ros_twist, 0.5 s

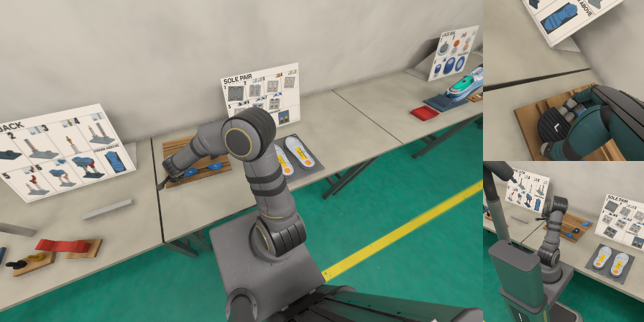R 452 264 23, 0 0 -100, 94 35 0, 43, tips 13 10 104, 18 66 105, 3 66 105. Base. Head -23 54. Camera 7 131 642, 54 -23 -81, -39 -92 0

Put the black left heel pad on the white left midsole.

twist: {linear: {x: 0.001, y: 0.000, z: 0.031}, angular: {x: 0.00, y: 0.00, z: 0.00}}
gripper: {position: 0.028}
thumb: {thumb_x: 0.000, thumb_y: 0.000, thumb_z: 0.000}
index: {index_x: 0.000, index_y: 0.000, index_z: 0.000}
middle: {middle_x: 0.000, middle_y: 0.000, middle_z: 0.000}
cmd_vel: {linear: {x: 0.000, y: 0.000}, angular: {z: 0.000}}
head: {pan: 0.00, tilt: 0.00}
